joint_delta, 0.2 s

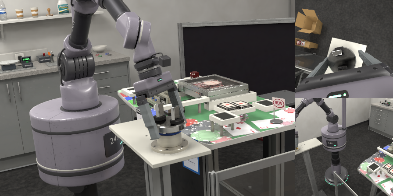R joints 37 30 92 -2 48 -39, 499 -315 1180, 30 -8 -95, -31 -95 -2, 110. Torso joints 287. Camera 866 -1302 1552, -38 89 -26, 92 37 -8

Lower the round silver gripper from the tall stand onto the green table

R502507499491488510500
